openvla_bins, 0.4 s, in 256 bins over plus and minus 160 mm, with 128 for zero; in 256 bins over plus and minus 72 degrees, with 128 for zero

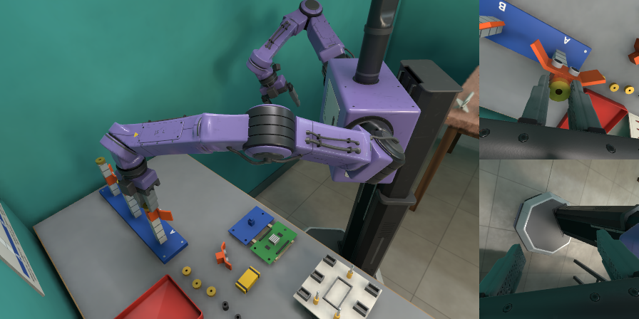R 180 -207 1111, 53 67 52, 82 -24 -53, 94. L -250 121 767, 6 76 64, 88 26 -39, 27. Base. Camera 758, -6 -76 -64

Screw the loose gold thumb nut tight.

128 128 128 128 128 128 255 128 128 128 133 196 186 0 128 128 128
